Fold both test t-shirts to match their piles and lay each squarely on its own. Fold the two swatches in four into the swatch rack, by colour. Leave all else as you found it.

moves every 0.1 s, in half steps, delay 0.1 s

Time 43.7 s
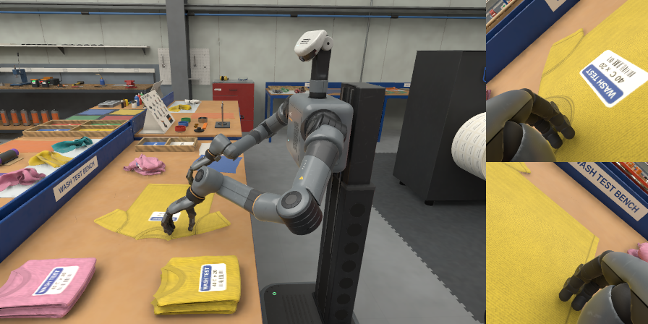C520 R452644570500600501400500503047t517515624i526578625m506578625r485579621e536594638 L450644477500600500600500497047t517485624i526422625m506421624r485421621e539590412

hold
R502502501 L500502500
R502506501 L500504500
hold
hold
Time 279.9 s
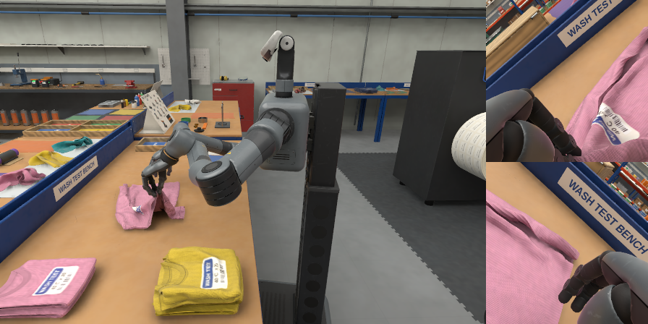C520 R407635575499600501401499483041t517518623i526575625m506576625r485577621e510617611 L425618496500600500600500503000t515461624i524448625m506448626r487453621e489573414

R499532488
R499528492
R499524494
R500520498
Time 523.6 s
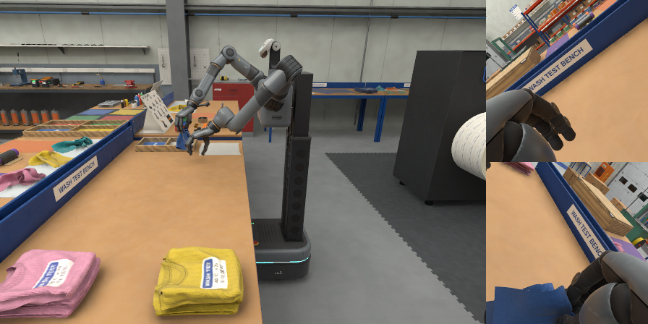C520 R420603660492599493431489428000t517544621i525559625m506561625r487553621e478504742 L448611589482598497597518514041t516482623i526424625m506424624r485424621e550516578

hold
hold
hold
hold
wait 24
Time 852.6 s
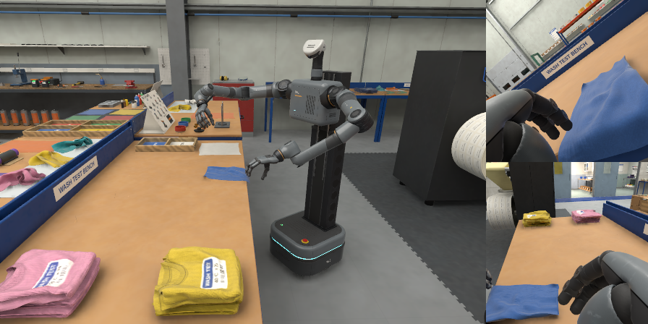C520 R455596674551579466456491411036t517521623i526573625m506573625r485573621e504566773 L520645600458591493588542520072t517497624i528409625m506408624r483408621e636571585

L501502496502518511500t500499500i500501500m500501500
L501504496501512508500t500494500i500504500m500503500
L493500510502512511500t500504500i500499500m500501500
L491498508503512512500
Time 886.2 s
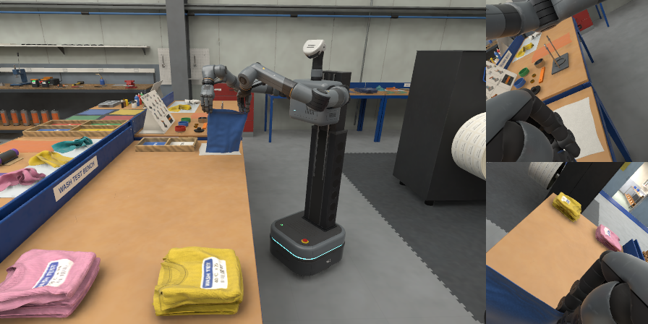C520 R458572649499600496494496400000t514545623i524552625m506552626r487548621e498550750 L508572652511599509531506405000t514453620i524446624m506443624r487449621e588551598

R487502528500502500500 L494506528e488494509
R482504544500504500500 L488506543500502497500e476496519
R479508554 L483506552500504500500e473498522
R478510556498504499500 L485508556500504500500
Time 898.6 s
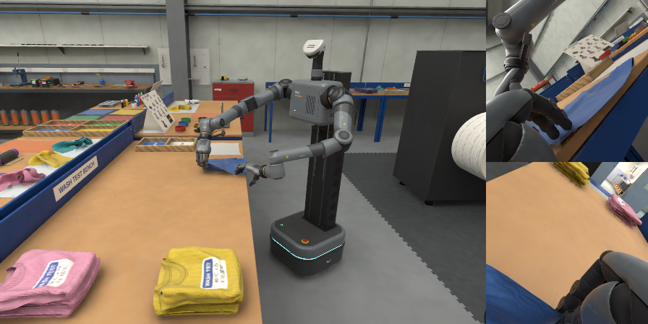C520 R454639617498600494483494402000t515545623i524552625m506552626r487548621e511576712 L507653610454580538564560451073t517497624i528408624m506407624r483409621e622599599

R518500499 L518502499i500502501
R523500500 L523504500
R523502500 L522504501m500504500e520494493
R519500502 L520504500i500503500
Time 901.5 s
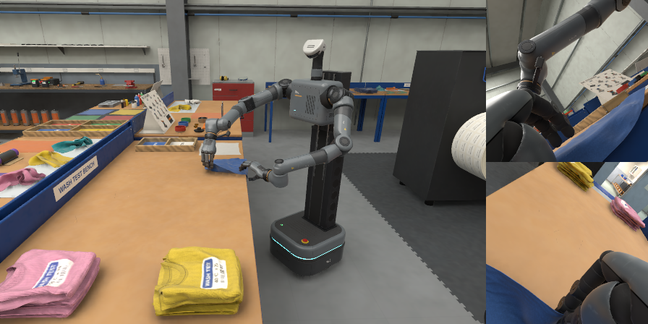C520 R461639617498600494483494402000t515545623i524552625m506552626r487548621e508577720 L510650617441561552549579463050t517486623i527420625m506420624r484420621e624607606

L504498488i500498500
L506500485t500503500i500498500
L505502484t500503500i500497500m500498500r500498500
L505502486r500498500
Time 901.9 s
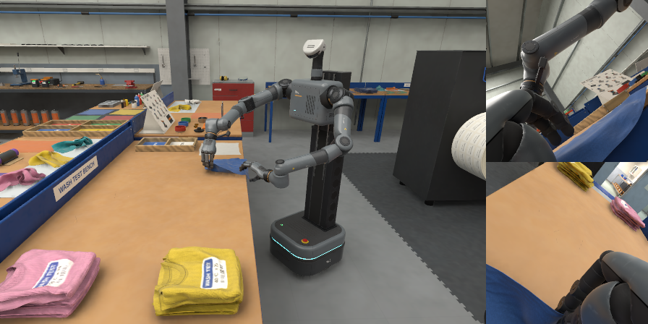C520 R461639617498600494483494402000t515545623i524552625m506552626r487548621e507577720 L511650614441561552549579463055t517489623i527417625m506417624r484417621e625607605

L504504491t500504500i500497500m500496500r500496500
L503506492t500502500m500498500r500498500
L499508494t500504500i500497500m500496500r500497500
L501510496t500502500m500498500
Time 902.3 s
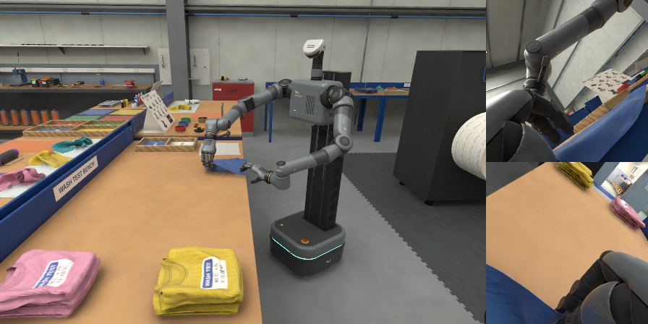C520 R461639617498600494483494402000t515545623i524552625m506552626r487548621e507577720 L512651612441561552548579463062t516492623i527414625m506414624r484414621e624607605

L501514498t500504500i500497500m500496500r500496500
L500518500t500502500m500498500r500498500
L500518500t500503500i500497500m500497500r500497500
L501516498
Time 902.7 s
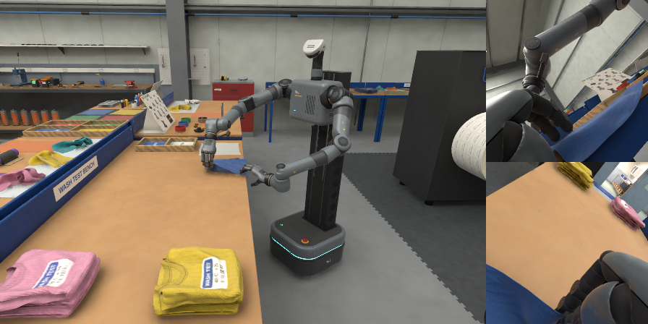C520 R461639617498600494483494402000t515545623i524552625m506552626r487548621e507577720 L512654611441561552548579463068t516496623i527411625m506410624r484410621e622608607

L500512497t500503500i500497500m500497500r500497500
R497500500 L497510498
R490500500 L493508500t500503500i500498500m500499500r500498500
R486500499 L488508499r500498500
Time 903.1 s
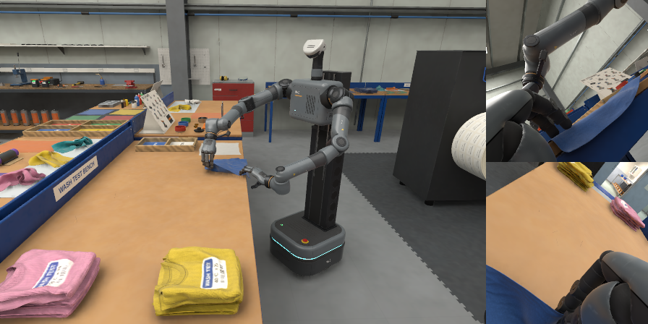C520 R461639617498600494483494402000t515545623i524552625m506552626r487548621e508577720 L511656611440561553548579463076t516498623i528406625m506406624r483407621e620608608

R487500498 L486506499m500500501r500498500
R488500499 L488504499
Lm500502501
Lm500503500r500501500
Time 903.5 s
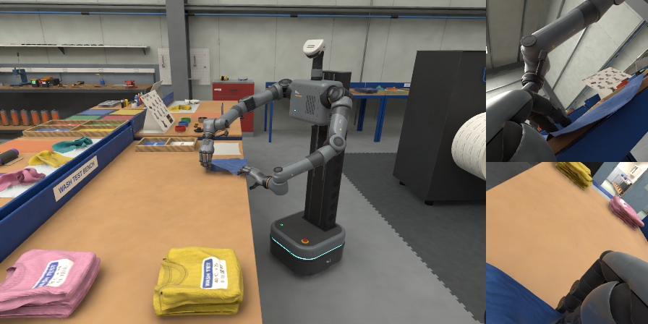C520 R458639617498600494483494402000t515545623i524552625m506552626r487548621e509577717 L509657610440561553548579463080t516501623i528404624m506403625r483405621e617608608

Lm500504500
Li500502500
Li500502500m500504500
Li500502501m500504500
L500502500i500503501m500506500r500501500
L502500501
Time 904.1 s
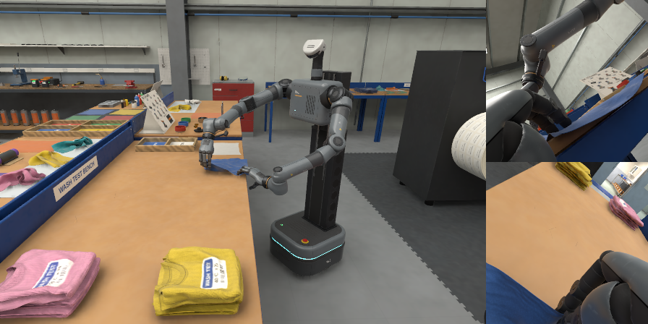C520 R458639617498600494483494402000t515545623i524552625m506552626r487548621e509576717 L509657610440561553548579463079t516501623i528405625m506404624r483405621e616607608

L500494503t501498500i500501500m500501500r500503500
L501488506t501493501i500502500m500501500r500505500
L501484508t500497500i500501500m500502500r500503500e514494488
L501484508t500496500r500504500e513494490
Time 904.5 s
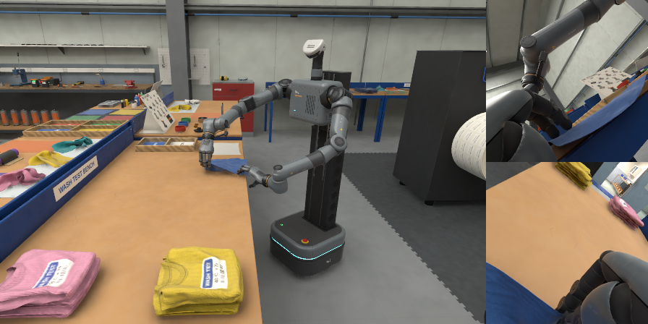C520 R458639617498600494483494402000t515545623i524552625m506552626r487548621e509577717 L509655611441561552548579463073t517497624i528408625m506407624r483409621e618608608

L500486510t500489500i500506500m500504500e511498496
L499490512t500498500i500504500m500504500e510502497
L498492513t500498500i500503500m500505500r500503500
L498494516t500499500m500501500
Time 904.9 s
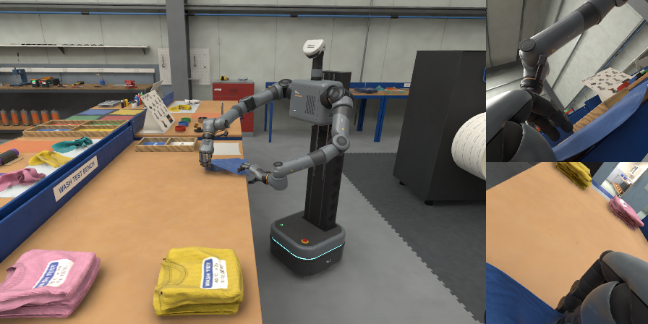C520 R458639617498600494483494402000t515545623i524552625m506552626r487548621e509577717 L509652614441561552549579462063t517491624i527412625m506411624r484412621e621607606

L498494516t501489499i500505500m500502500r500503500
L498492516t500499500i500501500m500502500r500502500
L499492512t500497500i500504500m500505500r500505500
L501492508i500504500m500505500r500505500
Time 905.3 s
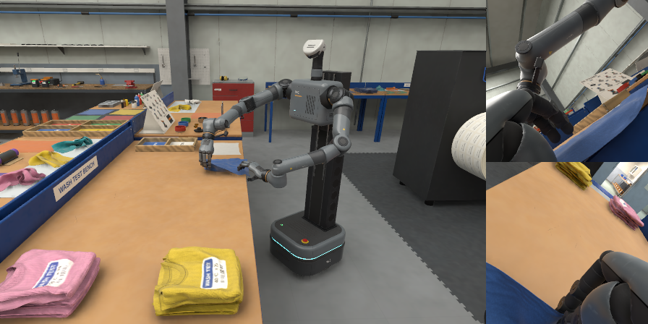C520 R458639617498600494483494402000t515545623i524552625m506552626r487548621e508577717 L508650617441561552549579463056t517487624i527415625m506415624r484416621e623607606

L502492507t500497500m500505500r500505500
L502492504t500497500i500504500m500505500r500504500
Li500505500m500505500
Lt500498500i500502500m500501500
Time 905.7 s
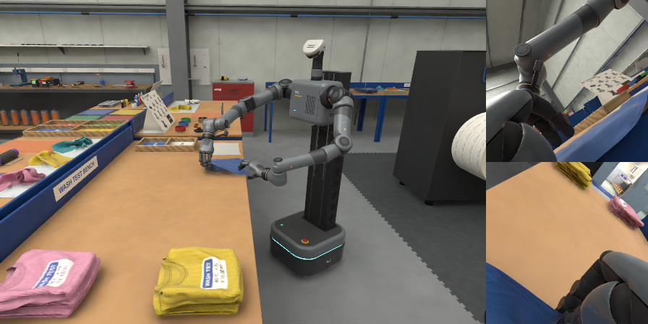C520 R458639617498600494483494402000t515545623i524552625m506552626r487548621e508577717 L508649618441561552549579462047t517484624i527420625m506420624r485422621e624607606

Lt500490498i500505499m500503499
Lt499500500i500502500m500501500
Lt500502500i500501500
Lt500505501
hold
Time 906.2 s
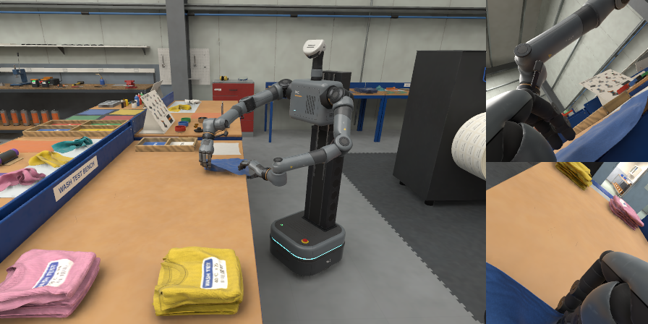C520 R458639617498600494483494402000t515545623i524552625m506552626r487548621e508577717 L508649618441561552549579463042t517482623i526423625m506423624r485422621e624607606

Lt499500500i500501500
L500498500t500498500r500503500
L500494500t500492499i500505499m500502500r500505500
L498492499t500496500i500504500m500505500
L500492497t500499500i500501500m500501500r500504500
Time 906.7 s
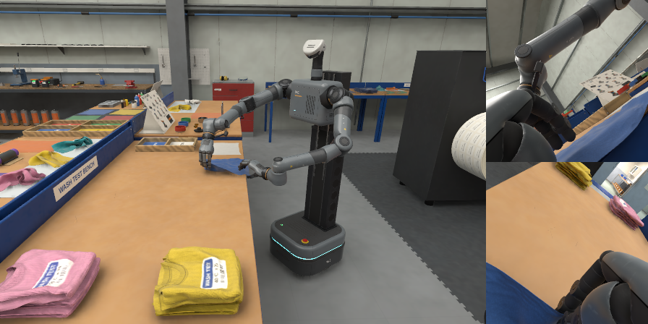C520 R458639617498600494483494402000t515545623i524552625m506552626r487548621e508577717 L508648618441561552549579463035t517478623i526427624m506425624r485426621e624607605

L500494497t501492499i500505500m500502500r500505500
L502496497t500499500i500502500m500503500r500502500
L504496495t500497500i500505500m500509500r500505500
L505496494t500498500i500505500m500510500r500505500
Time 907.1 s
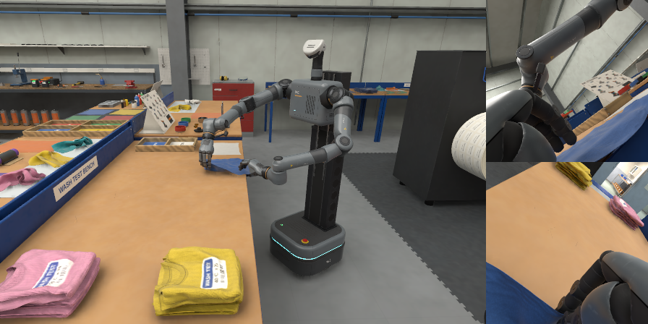C520 R458639617498600494483494402000t515545623i524552625m506552626r487548621e508577717 L508647617441561552549579463029t517475623i526430625m506428624r485430621e625607605

L505496494t500491500i499510500m500512500r501510500
L506498495t500498500i500502500m500500499r500505500
L505498496t501487497i499507498m500502499r500505500
Lt500499500i500504500m500503500r500503500
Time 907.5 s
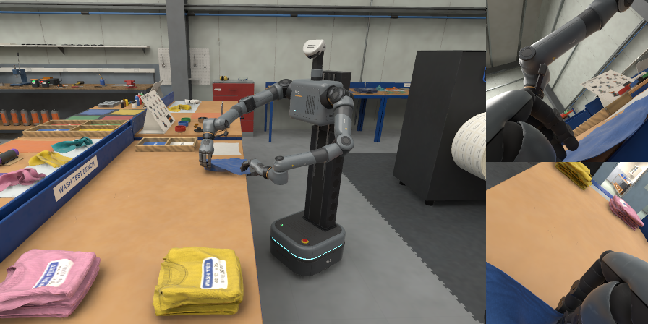C520 R458639617498600494483494402000t515545623i524552625m506552626r487548621e508577717 L510647616441561552549579463016t517470623i525437625m506437624r486438621e625606605

Lt500499501m500503501
Lt499501502i500502501m500504501r500504500
Lt500498501i500505500m500505500r500505500
L500498500t500495500i500505500m500506500r500505500
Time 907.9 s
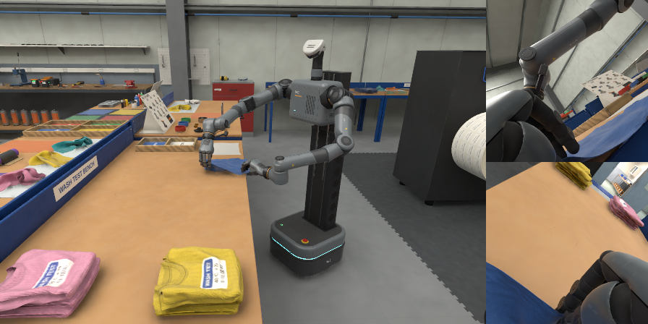C520 R458639617498600494483494402000t515545623i524552625m506552626r487548621e508577717 L510647616441561552549579463009t517467624i525442625m506441625r487443621e626606604

Lt500494500i499506500m500506500r500505500
Lt500494500i499506500m500505500r500505500
Lt500495500i499506499m500506500r500505500
Lt500493499m500506499r500504500
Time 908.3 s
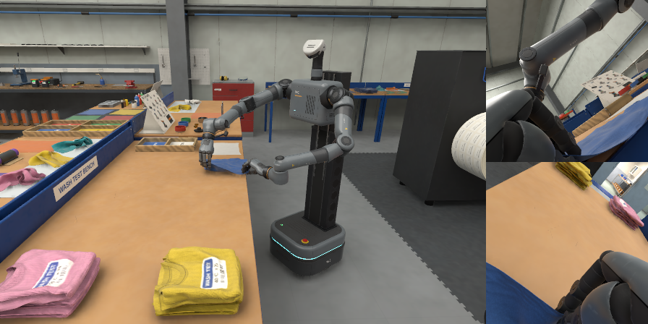C520 R458639617498600494483494402000t515545623i524552625m506552626r487548621e508577717 L510646616441561552549579463000t517463625i524447626m506447625r487449621e626606604

Lt500491497i500506498m500503498
Lt502477492i499513495m500507496
Lt504466484i498520491m500510494
Lt505463481i498523489m500512493
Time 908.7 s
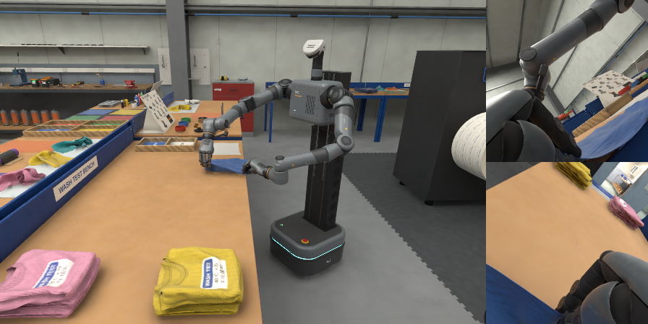C520 R458639617498600494483494402000t515545623i524552625m506552626r487548621e508577717 L510646616441561552548579463000t517462625i524448625m506449625r487452621e626606604

hold
Lt505465482m500511494
hold
L501500498498502499500
R497498500 L500496500498504496500
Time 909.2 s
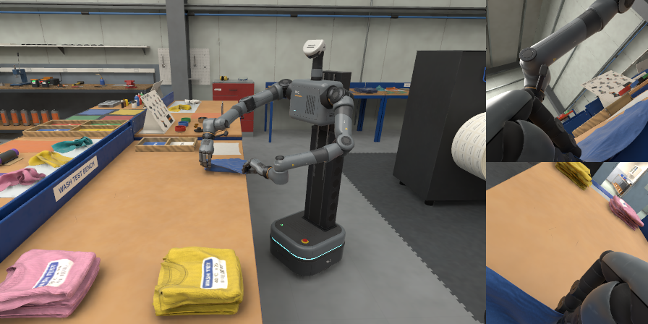C520 R458639617498600494483494402000t515545623i524552625m506552626r487548621e509577717 L510646616441561553548579462000t517459624i524447626m506449625r487452621e626606604

R496498502 L500492500495506494500
R495496504 L499486502490510490500
R495494506500498500500 L498480503488514486500
R494492508 L497478508486514485500
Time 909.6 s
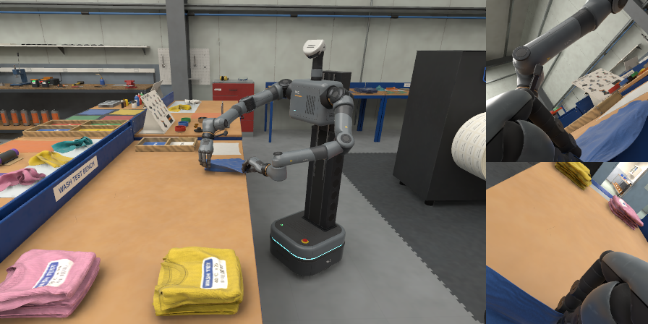C520 R457638617498600494483494402000t515545623i524552625m506552626r487548621e508576717 L510644616448567552550574455000t517459624i524448626m506449625r487452621e625603602

R494492508498498499500 L497478508486514485500e482460474
R496492509497498500500 L498478509488514486500
R496492512 L498478509488514486500
R495490514500498500500 L499480512486514485500
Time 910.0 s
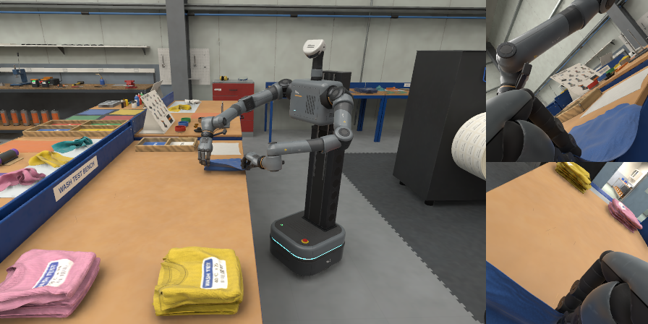C520 R456636619498600493485493401000t515545623i524552625m506552626r487548621e507576719 L509640617461577550553563443000t517459624i524448626m506449625r487452621e621596597

R496490515498496499500 L498478513486514485500
R497488518497498500500 L498478516486514485500
R496486519497500500500 L498478519485514486500
R496482522497498500500 L498476523482512487500
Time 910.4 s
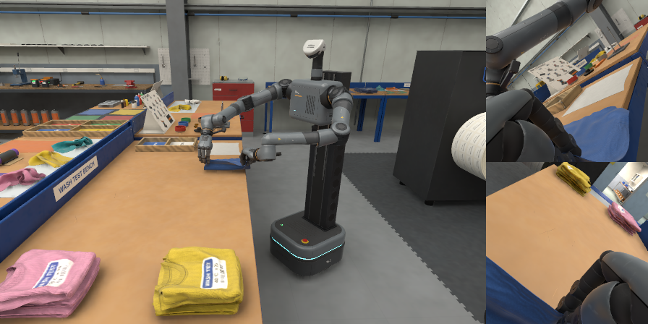C520 R455634623498600491487491401000t515545623i524552625m506552626r487548621e505576725 L509635621477587544552549430000t516459624i524448626m506449625r487452621e615587594

R496480525496498499500 L496476525482512487500
R496480529 L497476528485512486500
R494482531497498500500 L496478532485512486500
R494482531496498502500 L498480533485512486500m500512494
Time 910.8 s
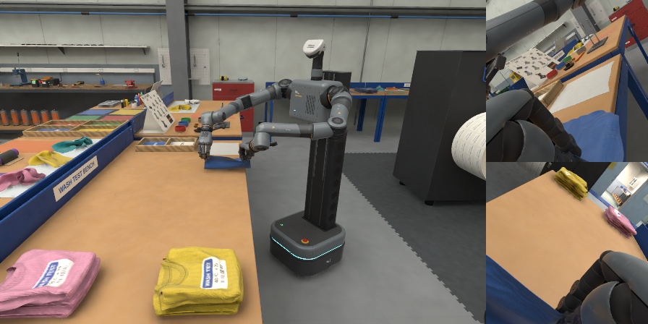C520 R455630628498599489488489401000t515545623i524552625m506552626r487548621e503576731 L509631626488592536550537422000t516459624i524448626m506449625r487452621e611583592

R495484534496498499500 L501482536485514486500e468466499
R496488535496498499500e493494540 L501484536484514485500
R496490535 L498488536482512487500
R495496534494500501500 L500496537484510488500
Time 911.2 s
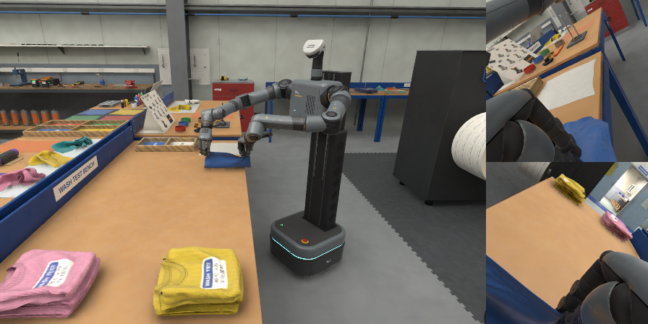C520 R455627634498599486490486402000t515545623i524552625m506552626r487548621e502575740 L508627632501597525545522413000t516459624i524448626m506448626r487452621e604576593

R494502535493500500500 L501502538483508490500
R492504537493498500500 L500504537482508491500
R494504538492498501500 L498506539482506491500
R494506538492500501500 L498508539480506490500
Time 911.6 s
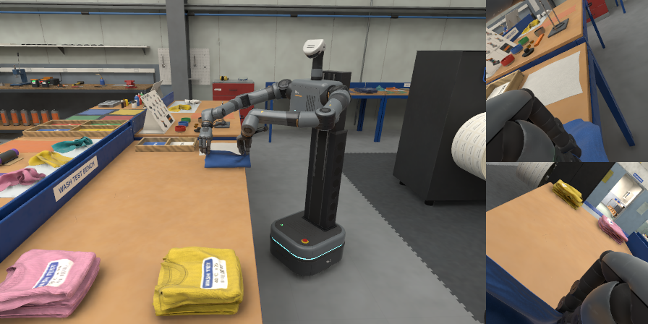C520 R454628641498598481491481402000t515545623i524552625m506552626r487548621e502576748 L508627640508599512540507409000t516459624i524448626m506448626r487452621e598572595

R495510536492500501500 L499512542480506490500
R494510535492500501500 L498514539482506491500
R494512535492500501500 L498514539482506491500
R493514532490498500500 L498514536482506491500
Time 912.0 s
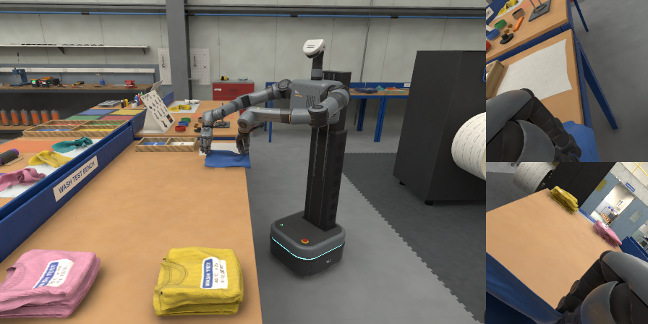C520 R454630649497597476491475403000t515545623i524552625m506552626r487548621e503578757 L507629647515599497536491407000t516458624i524448626m506448626r487453621e590569599

R493514532490498500500 L499516534482506491500
R494516531492500501500 L499518534483504492500
R496518529490500503500 L499520532483502492500
R495520526489498502500 L500524530485502494500
